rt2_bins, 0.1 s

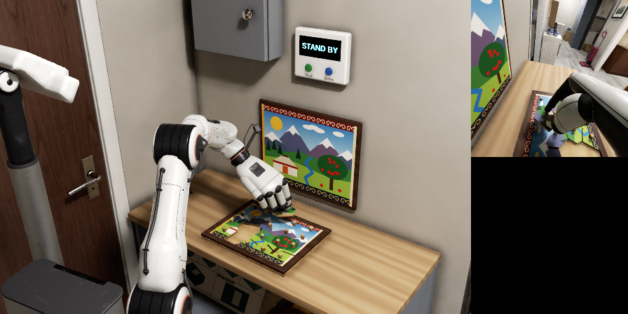R 684 -16 93, 33 -21 -92, -44 -90 4, 0, tips 22 52 177, 23 81 178, 9 63 94, -14 60 83, -31 58 76. Base. Camera -583 -568 952, 78 44 -45, 47 -88 -5

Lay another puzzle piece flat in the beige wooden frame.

0 118 142 126 129 128 103 255 128 128 128 128 128 128 128 128 128 128 128 128 128 128 128 128 128 128
